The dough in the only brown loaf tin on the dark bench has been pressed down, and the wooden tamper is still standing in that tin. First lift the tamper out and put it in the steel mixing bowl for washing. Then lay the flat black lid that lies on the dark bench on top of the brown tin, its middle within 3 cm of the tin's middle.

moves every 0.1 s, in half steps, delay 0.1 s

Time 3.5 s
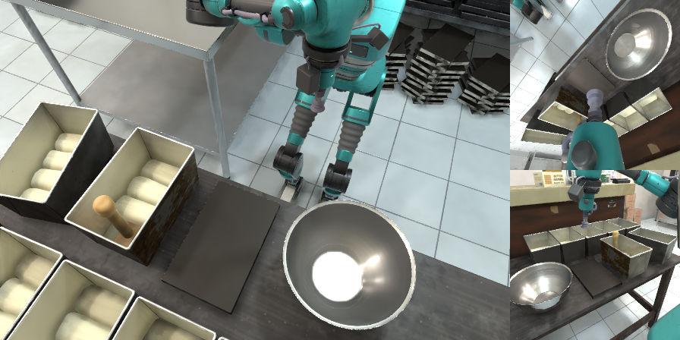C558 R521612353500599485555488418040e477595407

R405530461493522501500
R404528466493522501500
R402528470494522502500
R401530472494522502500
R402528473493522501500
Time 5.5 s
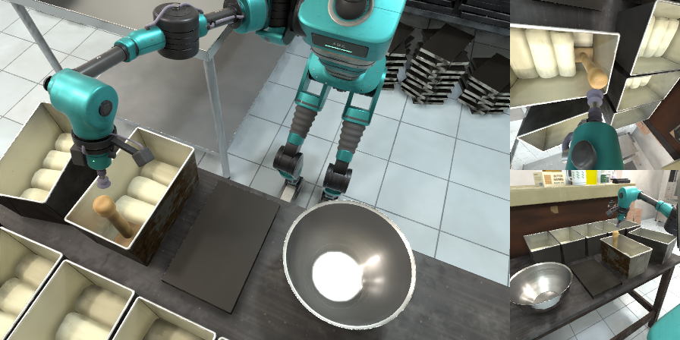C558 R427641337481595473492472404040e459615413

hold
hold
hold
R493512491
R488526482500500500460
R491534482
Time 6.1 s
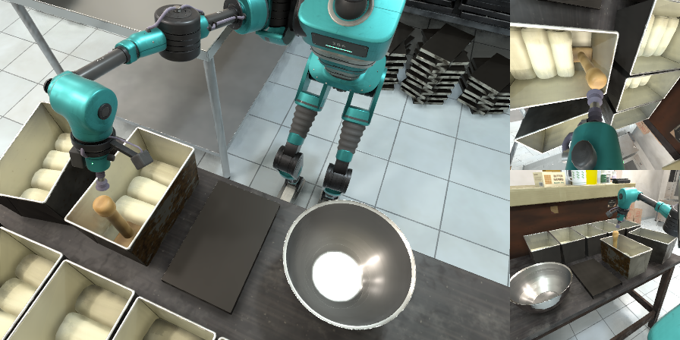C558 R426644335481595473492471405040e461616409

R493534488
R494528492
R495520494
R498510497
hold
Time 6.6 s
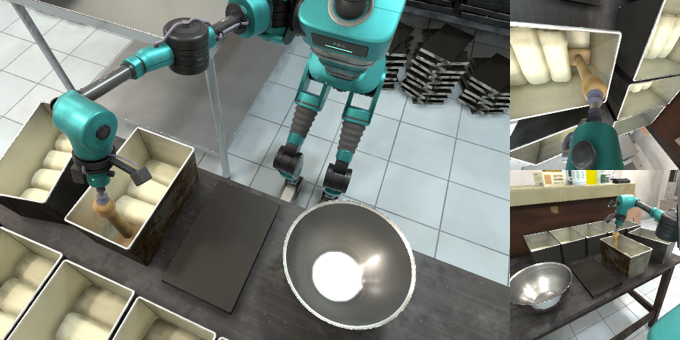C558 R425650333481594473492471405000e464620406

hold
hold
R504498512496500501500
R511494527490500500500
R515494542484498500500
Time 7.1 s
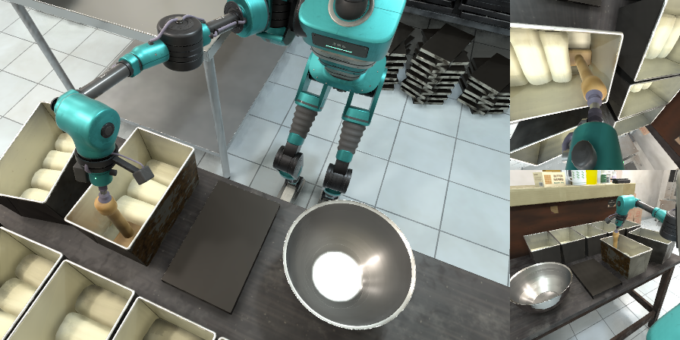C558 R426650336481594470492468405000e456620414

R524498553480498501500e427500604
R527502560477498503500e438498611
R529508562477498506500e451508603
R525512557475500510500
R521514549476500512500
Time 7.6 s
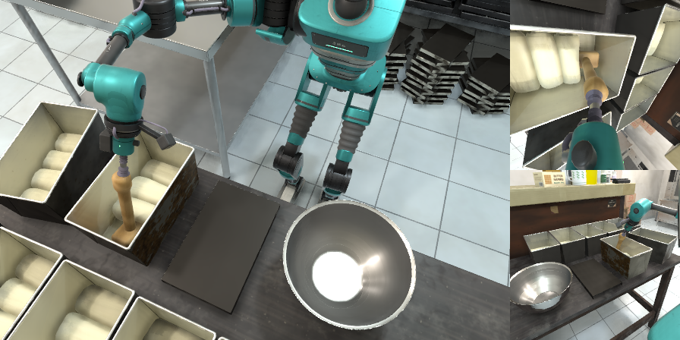C558 R433651352475582448496446416000e440621443

R516514539476500512500
R510508525475500510500
R506502513479500509500
R504498505485500507500
R501496502490498503500
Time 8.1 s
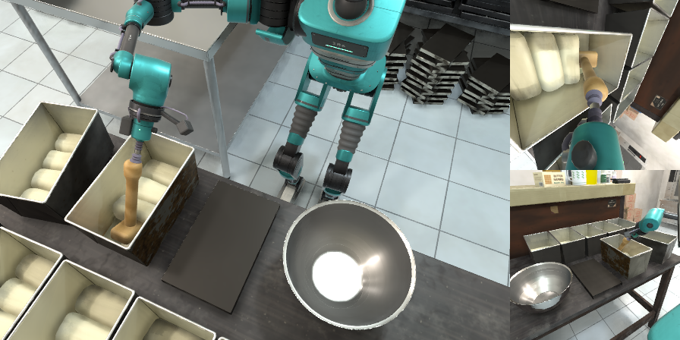C558 R436653358469568434501431428000e437624455

R501496502494498502500
hold
hold
R500498500494512489500
R500498500490522477500
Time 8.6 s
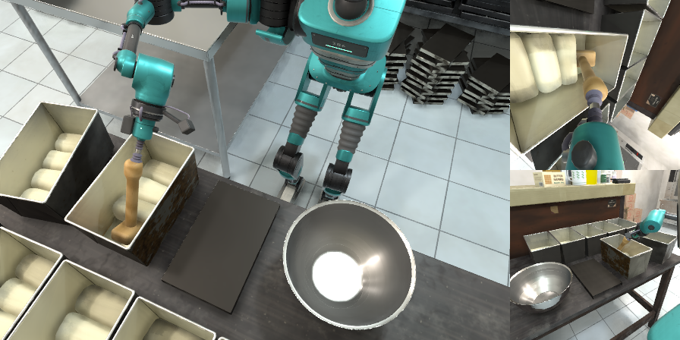C558 R436653358468567433494428431000e437625456

R501498502487524474500
R501500502487526474500
R500498500487526474500
R500498500487524474500
R501500502487524474500
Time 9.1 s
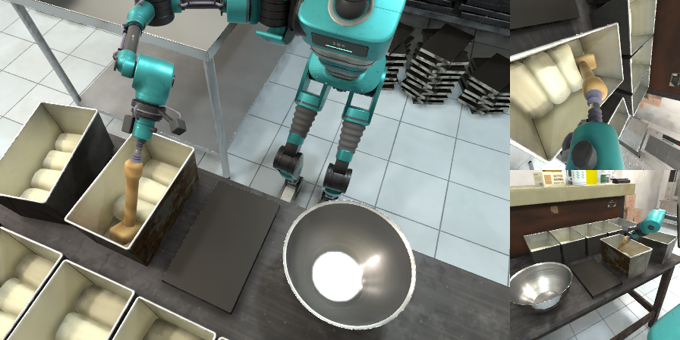C558 R436653358469567433460427445000e437626456

R501498502487524474500
R500498500487524474500
R500500500487526474500
R501500502487526474500e500494500
R501498502488524476500
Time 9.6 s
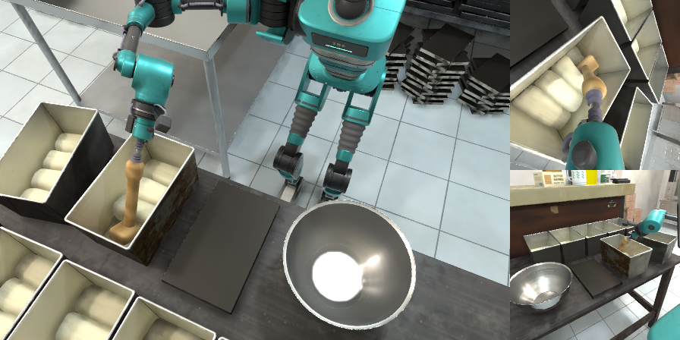C558 R436653358469568433434434464000e437626456

R500498500488524476500
R500500500487526474500
R500498500487526474500
R500498500487524474500
R500498500487524474500
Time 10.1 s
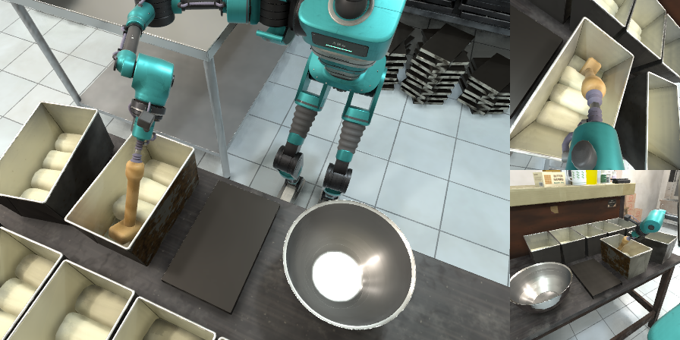C558 R436653357470568433412453491000e437626456

R501500502488526476500
R501500502490526475500
R500498500489524473500
R500498500487524474500
R501500502490524477500
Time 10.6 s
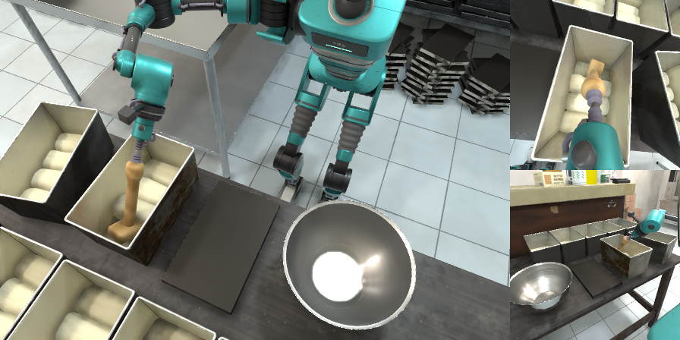C558 R437653357471568433405473515000e437627456

R501500502493516485500
hold
R500498500
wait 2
R501502502495500504500
R501506504489500506500
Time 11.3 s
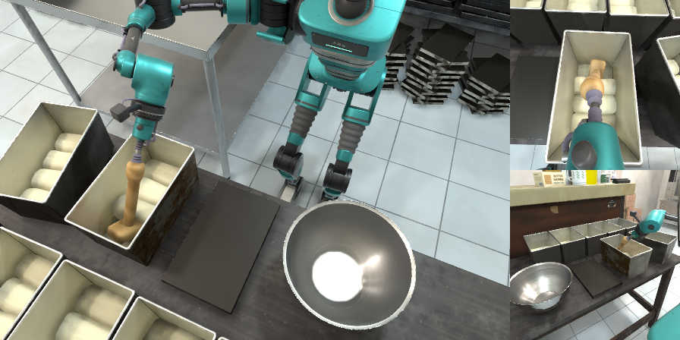C558 R437653357470568433404480522000e437628456

R501510504487500506500
R501510504487500506500
R501510504488500504500
R500512503491500505500
R498510501495500504500
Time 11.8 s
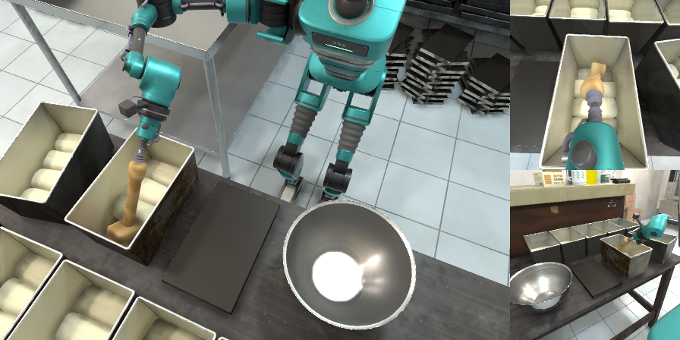C558 R438655359468558425405479524000e437630461

R497508500497500502500
hold
hold
R496506498508502497500
R498504497515502493500
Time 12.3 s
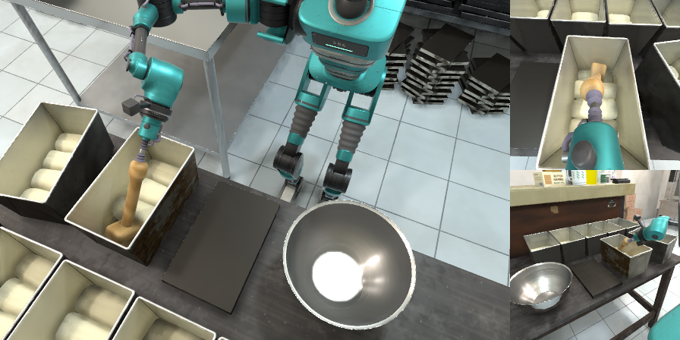C558 R438655359468559426405479524000e437630461

R499504498518500493500
R500504500517500492500
R499502498515500493500e500486484
R500498497513500494500
R500492497
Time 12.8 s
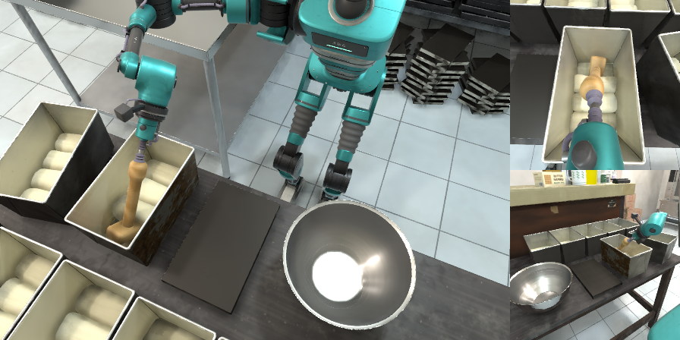C558 R437655359471570434404481522000e437627457

R500486497502500499500
hold
R501494502
hold
hold
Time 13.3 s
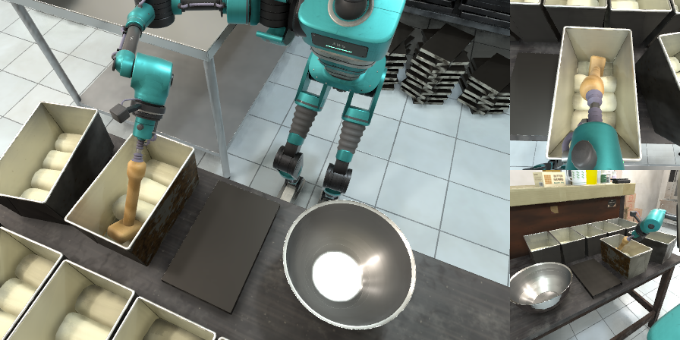C558 R437653358472570435404481521000e437627456

R501500502488502504500
R500502500479506506500
R498502501479512499500
R497502502481518492500
R498502504486520488500
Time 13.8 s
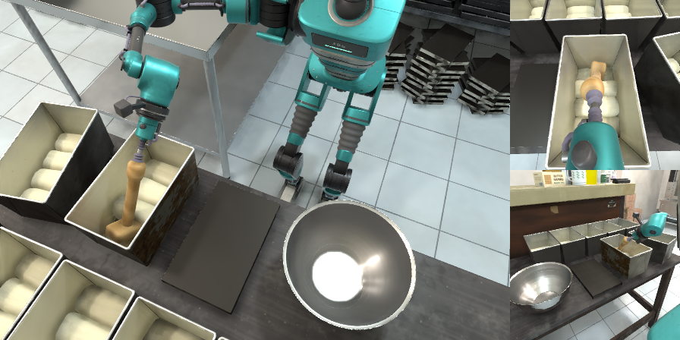C558 R437654358466560428407488534000e437628459

R498500504490522485500
R497500502491524482500
R497500502490524485500
R500500503490522485500
R500500503489522483500
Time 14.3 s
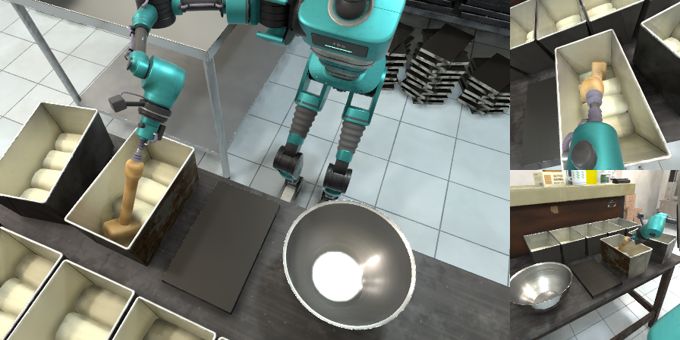C558 R437654359461560430415504552000e437629458

R498500501490520485500
R498500501493516488500
R498500501497510492500
hold
R500500500
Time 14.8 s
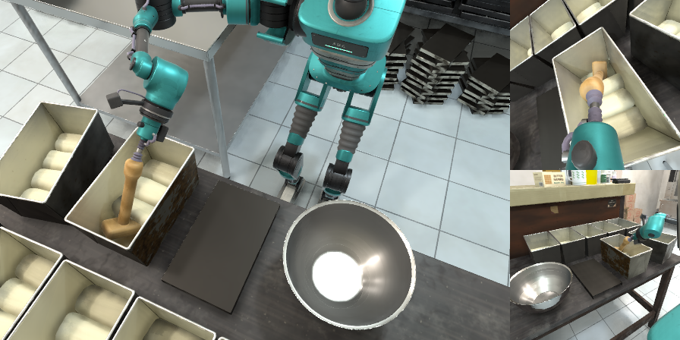C558 R436654359458560432422515561000e437629457

hold
hold
R500500500509500495500
R500500500518500488500
R500500500523500484500
R500500500523500487500
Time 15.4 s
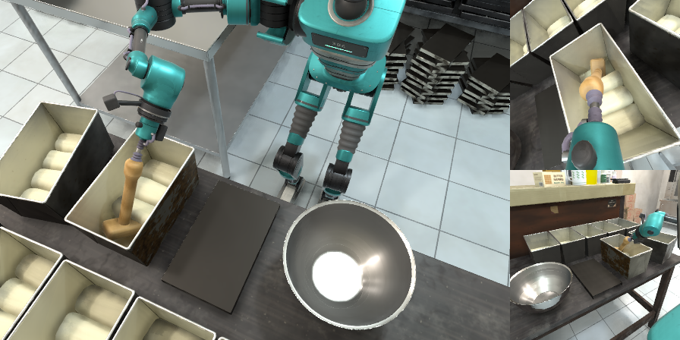C558 R436654359463570439423514563000e437628454

R502500499517500489500
R501500502509500493500
R501498502498500501500
R500496500491500507500
R500496500
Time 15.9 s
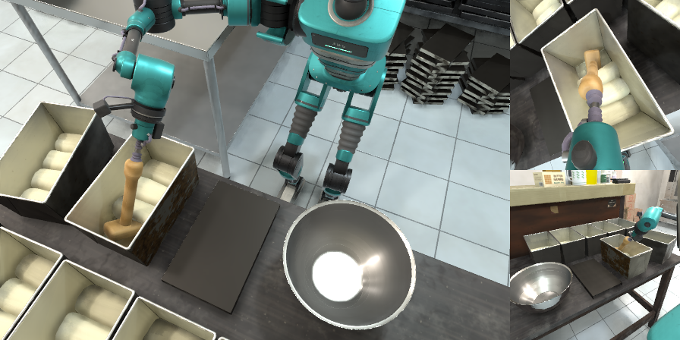C558 R436654359465575443424512564000e437628453

hold
R501498502498500501500
hold
hold
R501498504491502502500
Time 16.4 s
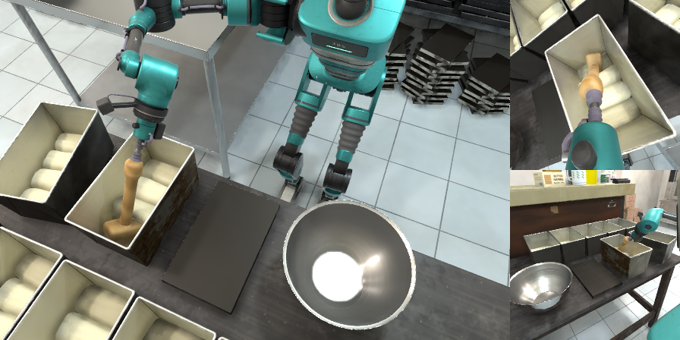C558 R436654359464572441424513563000e437628453

R503498508481504505500
R506502511478510502500e497500525
R506504511479514496500
R506506511481516492500
R505504509483520488500
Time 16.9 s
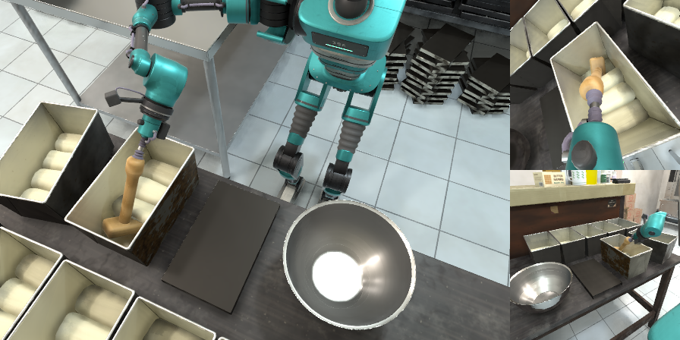C558 R438654361458562433429524566000e437629459

R504502505486520486500
R504502502486518486500
R504502502486520483500
R502502503488520482500
R502502499489518483500
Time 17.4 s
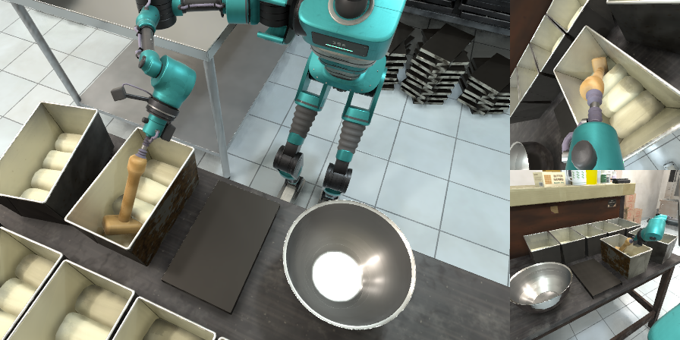C558 R438655362454559433447542574000e437630459

R500500497489518483500
R502500499491520482500
R502500499491520482500
R503500498491520482500
R503500498491520482500
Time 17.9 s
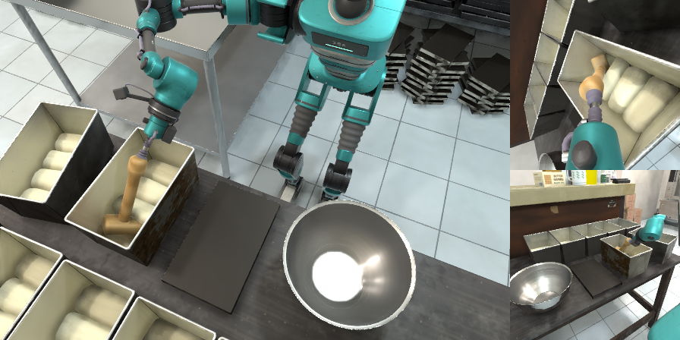C558 R439655361452561436472558576000e437631456

R500498497492516486500
R500498500493514488500
hold
hold
R500498500500502500500
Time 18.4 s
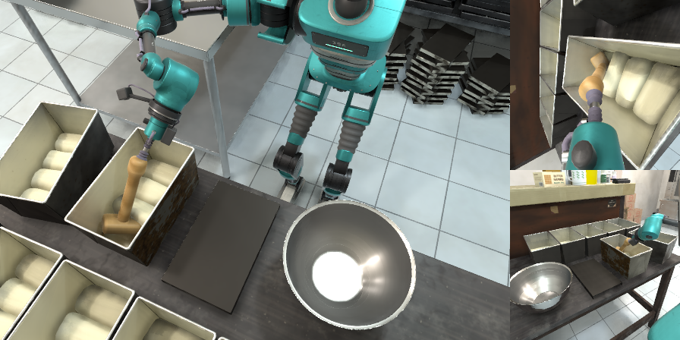C558 R439655360452562438485564575000e437631455

hold
hold
R500498500493500501500
R499496498486500501500
R499496498481500502500
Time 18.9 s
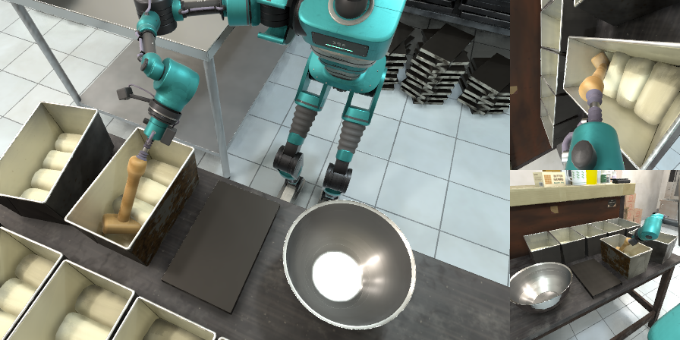C558 R439655360452559436485567573000e437632456

R499494498482502499500e498498514
R499496498485506494500
R502496499487510490500
R503498500488510489500
R502498499491510489500
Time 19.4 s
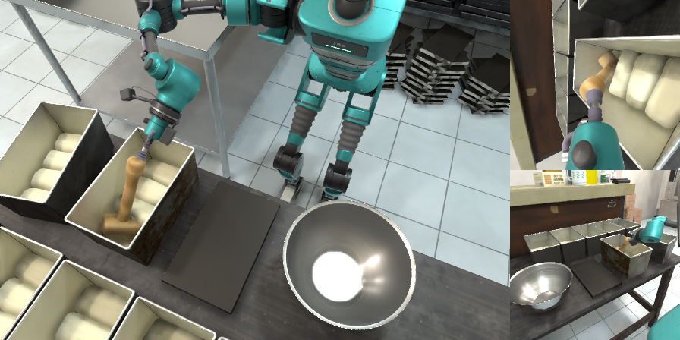C558 R438654360451552430493577563000e437632457

R502498499493512488500
R503498498492512486500
R502498496492512486500
R500500497493512488500
R502500499493512488500
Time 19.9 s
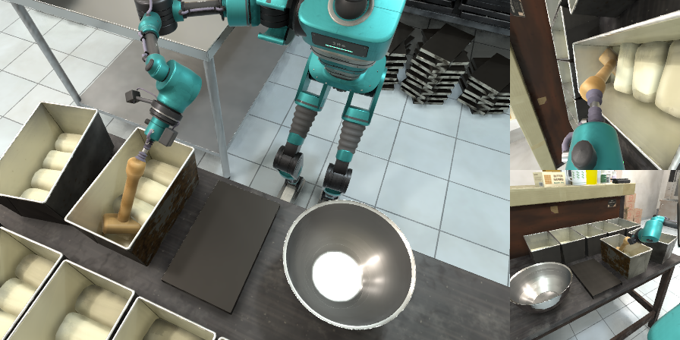C558 R439654359450553432509582557000e437633455

R502498499494512489500
hold
R500500500499502498500
hold
hold
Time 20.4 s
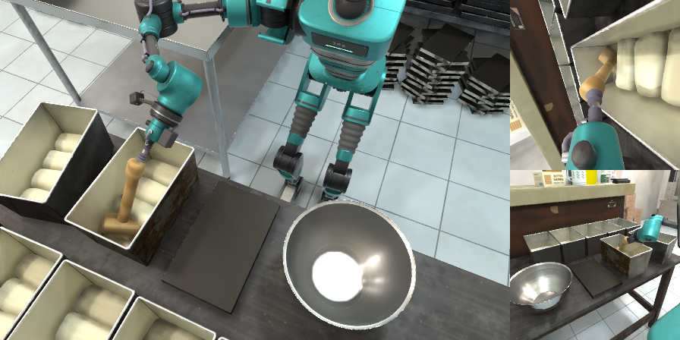C558 R439654358449554433517583553000e437633455

R499504511499498496500
R497508522498496491500
R494512528497494490500
R494516528497494490500
R494518531498494491500
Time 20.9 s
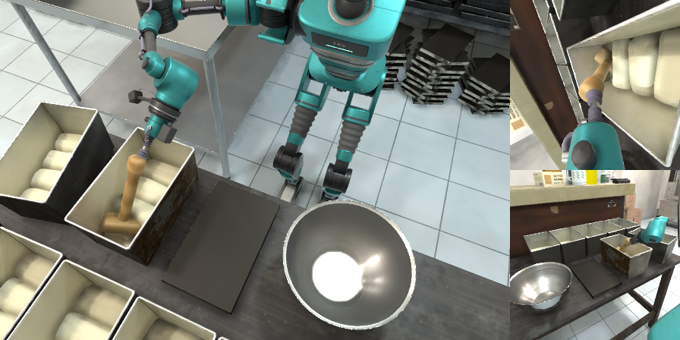C558 R438656363455556430521583553000e437634463

R492516529498494491500
R500500500500500500500
R504492486
hold
R498500501
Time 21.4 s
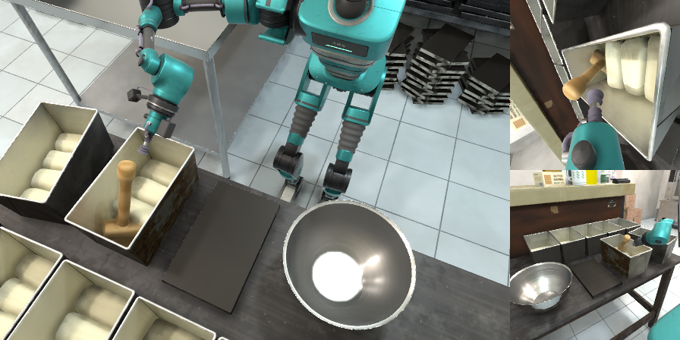C558 R437657365458556429522582552000e437634465

hold
R500500500500500500540
R500496500504498502500
R499490498508492504500
R499482496515486503500
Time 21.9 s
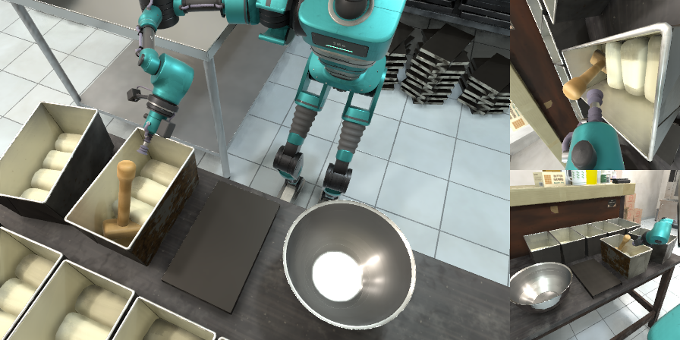C558 R437657365458557430520581554000e436634465

R499476496522482505500
R499472496526478507500
R498470497527476509500
R497472492527476509500
R496476488526476507500
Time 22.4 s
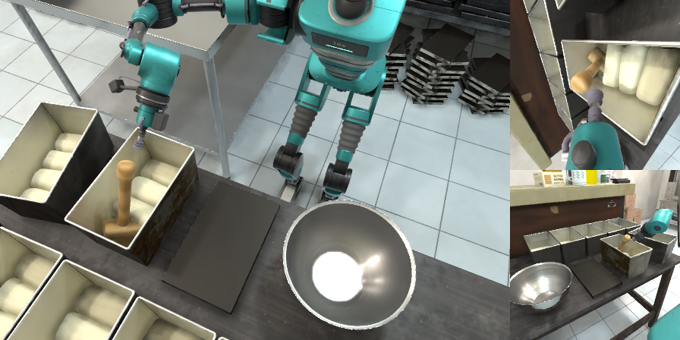C558 R437649364467570437503567574040e437631459

R495484484526476507500
R494490479527476509500
R494494477526478507500
R494494479521482507500
R496496485515486506500
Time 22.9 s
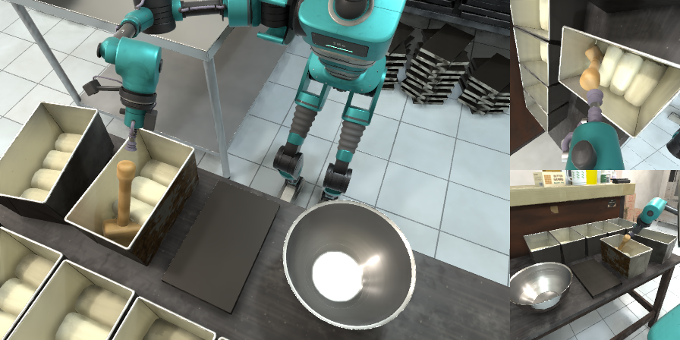C558 R435646358475583451479545587040e438628448

R497498490511492504500
R498498494507496502500
hold
R500500500
hold
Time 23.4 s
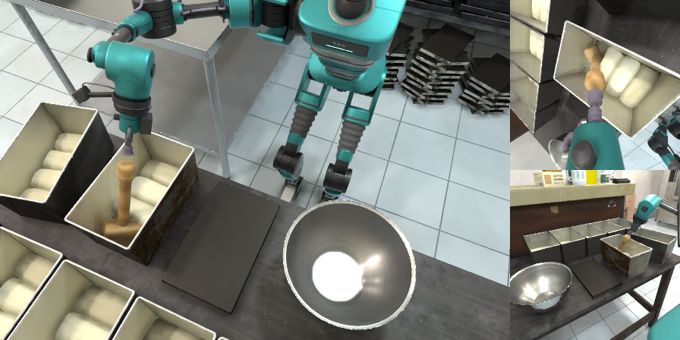C558 R435645357475586454474539588040e439627445

R500502500500500500460
R498506497
R494516492
R494520489
R495518491
R495514491
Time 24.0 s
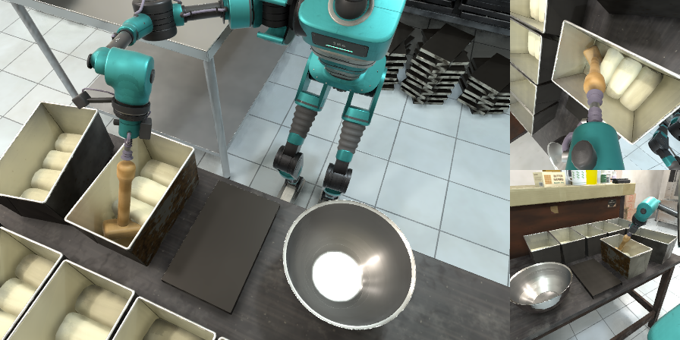C558 R434649355475586455474539588000e439629443

R495512491
R496510495
hold
hold
R500508510491500502500
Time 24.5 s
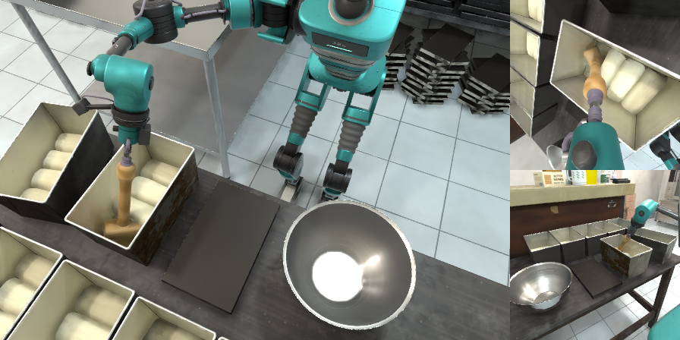C558 R433651354476586454474540588000e439629443

R503512523484498502500
R499516531478496502500
R501518533478494502500
R501520533478492502500
R501520530478492502500
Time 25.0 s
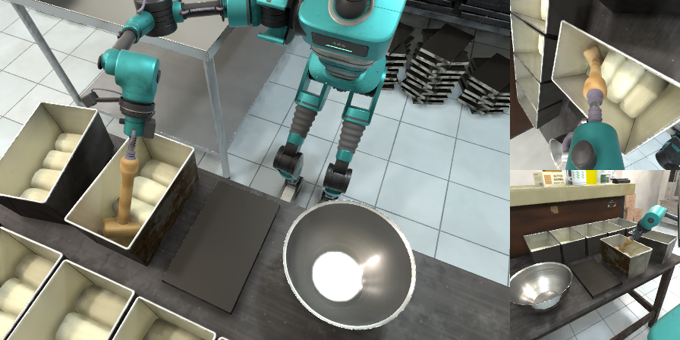C558 R434654361476576439470554579000e437633459

R501520530478494502500
R502522529478494502500
R502518524483494501500
R501514517487494500500
R502508509493496501500
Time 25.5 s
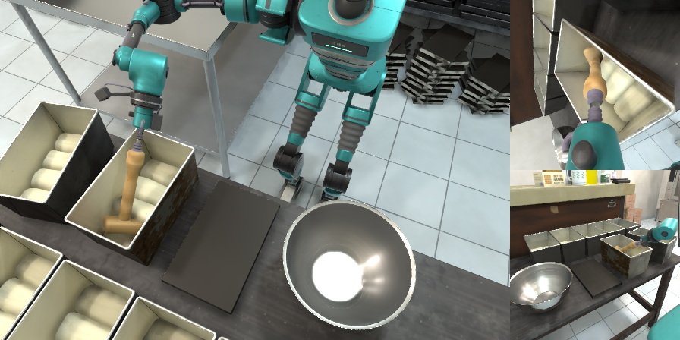C558 R434659369479562425465567565000e437635474

hold
R500500500
hold
hold
R499502493496502495500
R500504487493504491500
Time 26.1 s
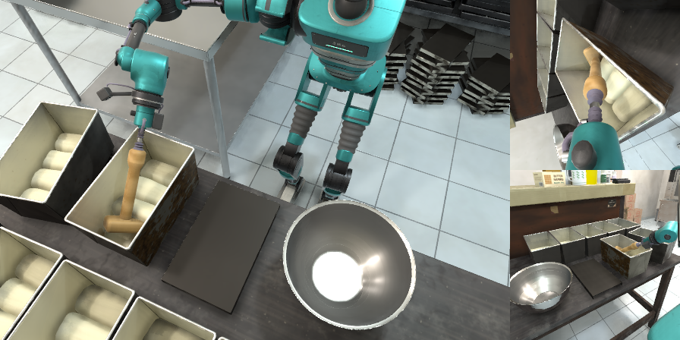C558 R434660369479560423465569563000e437635474

R500504487491506489500
R498506488490508487500
R497506492492510486500
R498506494493510485500
R498506494495510484500
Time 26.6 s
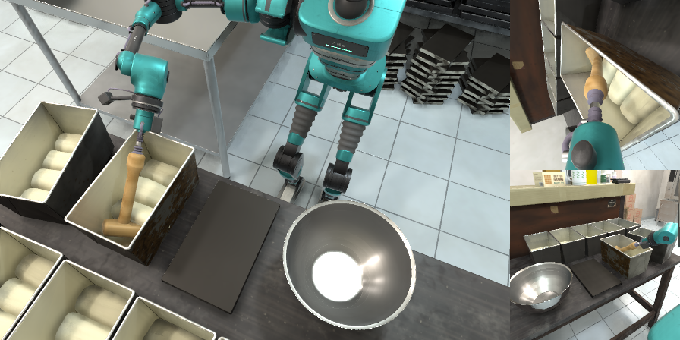C558 R433660367479557420477576560000e437636473

R498506494496510485500
R496506495496510485500
R498506497495510484500
R498506497495510484500
R498506497496510488500
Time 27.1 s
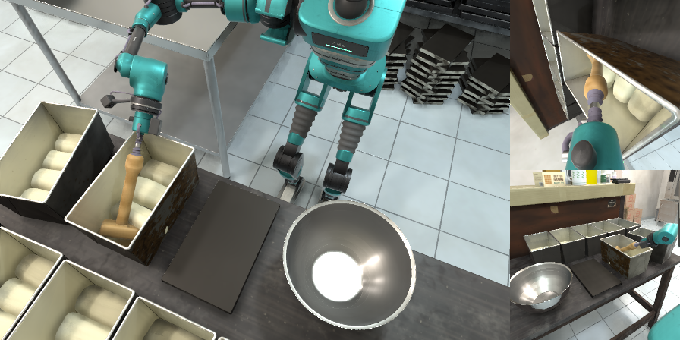C558 R432661367479556420496581558000e437636473

R499504496497506492500
Re499492498
hold
R499502498
hold
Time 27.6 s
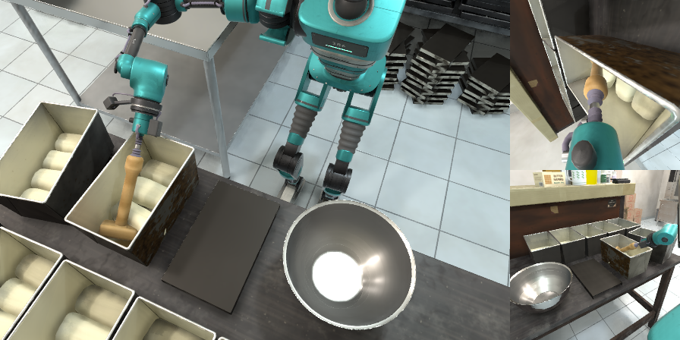C558 R432661366479556420500582557000e437635472

R499502498499500498500
R499502498498506494500
R499502498498510488500
R499502498497512487500
R499502498497512487500
R502500499497514487500
